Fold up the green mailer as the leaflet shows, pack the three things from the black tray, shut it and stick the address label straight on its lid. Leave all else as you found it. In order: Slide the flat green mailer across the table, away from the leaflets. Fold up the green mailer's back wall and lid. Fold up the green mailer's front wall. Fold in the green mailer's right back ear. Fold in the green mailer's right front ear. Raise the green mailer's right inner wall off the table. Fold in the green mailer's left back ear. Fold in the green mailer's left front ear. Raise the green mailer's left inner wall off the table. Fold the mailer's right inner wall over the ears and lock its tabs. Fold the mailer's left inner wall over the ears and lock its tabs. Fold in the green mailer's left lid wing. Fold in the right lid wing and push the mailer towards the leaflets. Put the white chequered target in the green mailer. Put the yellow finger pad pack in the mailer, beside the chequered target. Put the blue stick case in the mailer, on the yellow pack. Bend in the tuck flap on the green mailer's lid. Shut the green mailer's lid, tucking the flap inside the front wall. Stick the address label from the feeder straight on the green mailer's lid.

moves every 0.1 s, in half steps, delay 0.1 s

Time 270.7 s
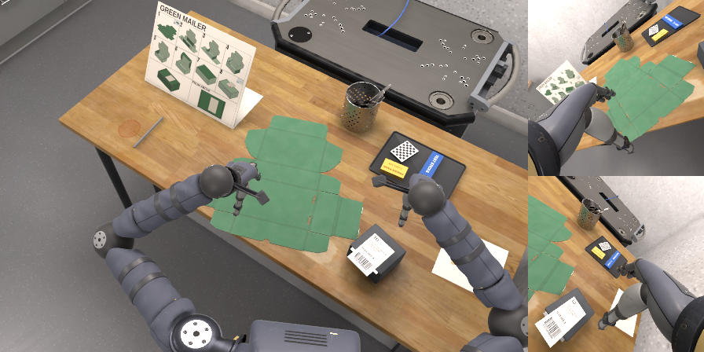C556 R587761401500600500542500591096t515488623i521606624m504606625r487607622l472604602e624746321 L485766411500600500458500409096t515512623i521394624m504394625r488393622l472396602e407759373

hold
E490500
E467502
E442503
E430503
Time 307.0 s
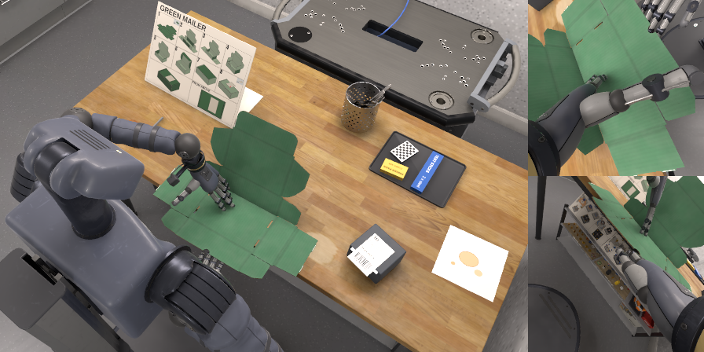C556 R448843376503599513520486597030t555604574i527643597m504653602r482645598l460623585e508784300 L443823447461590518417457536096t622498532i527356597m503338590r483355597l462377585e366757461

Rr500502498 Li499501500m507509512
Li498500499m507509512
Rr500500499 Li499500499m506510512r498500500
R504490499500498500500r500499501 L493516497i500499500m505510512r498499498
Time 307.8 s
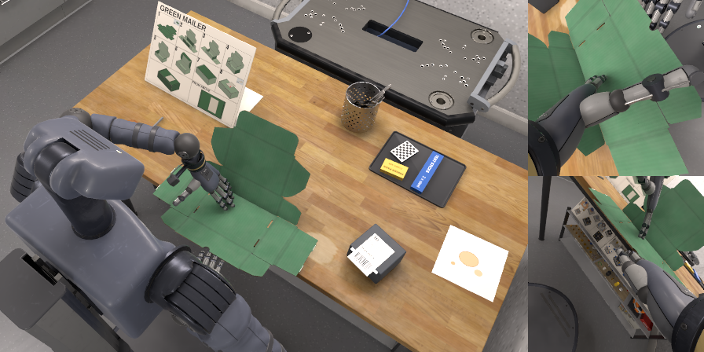C556 R450837375502599513517487598030t555604574i527643597m504653602r484642600l460623585e511782299 L444823447463591518416459535096t622498532i526356597m505341594r481354595l462377585e366758461

R504458522r498505495 Li501499498r501501503
R507462530r499504495 Li503497495m499508510r501501502
R510466537r500505494e505506528 Li504497495m500507509
R512472541e507506534 Li504500499m501506509
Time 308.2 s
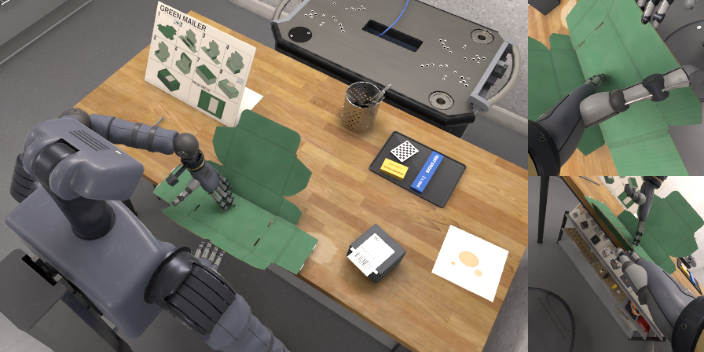C556 R451829379502599513517487598029t555604574i527643597m504653603r481643600l460623585e512782300 L444823447464592518416460536096t622498532i528354593m503341593r482355597l462377585e365758461

R513478545r501506493e506506535 Li500502503m502505508
R514484549m500502498 Li497505506m506507509
R516490550m500503496r501507492 Li495503505m509509512
R514496549m500504496r501507491 Li495504505m511509512
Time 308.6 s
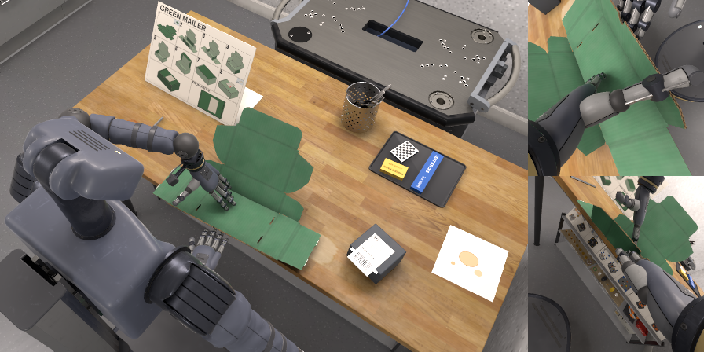C556 R453825387502599513517487598028t555604574i527643597m504650606r481642600l460623585e513783307 L444823447464591518415460535096t622498532i528354593m500339592r482355598l462377585e365758461

R511502549r501507491 Li495503505m511510513
R512508543m500505495 Li499504504m511510512
R510514537m500507490r500498503 Li503502503m511510512r499500500
R509520530m500504494r500496506 Li506502501m511510512r499499498
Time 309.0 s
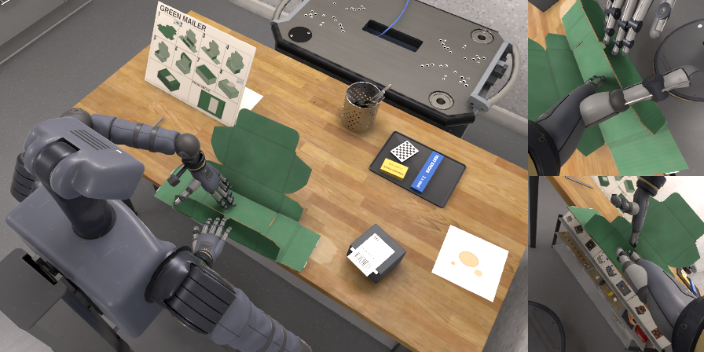C556 R455826396502599514517486598029t555604574i527643597m505653604r483649591l460623585e513785313 L445823447462591518416458534096t622498532i524358598m503340592r483355597l462377585e366758461

R509524523m499499500 Li508501500r498498496
R509524516m499502496e505498511 Li508497495m511510512r499499498
R507524510m499499500 Li507497495m510510512r500501501
R507524507m499503495 Li503496495
